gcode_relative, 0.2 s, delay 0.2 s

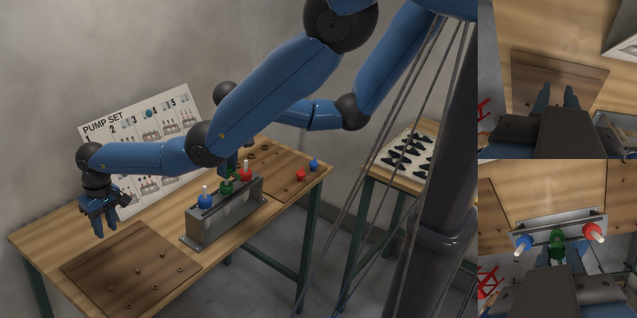R 429 81 985, 0 0 -100, 0 -100 0, 30. L 573 394 888, 0 0 -100, 0 -100 0, 30. Base. Camera -261 859 1710, 53 -64 -55, -76 -65 2

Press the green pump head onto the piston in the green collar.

T1 G91 G1 X0.5 Y0.1 Z-0.1 A0.0 B0.0 C0.0 S48.4
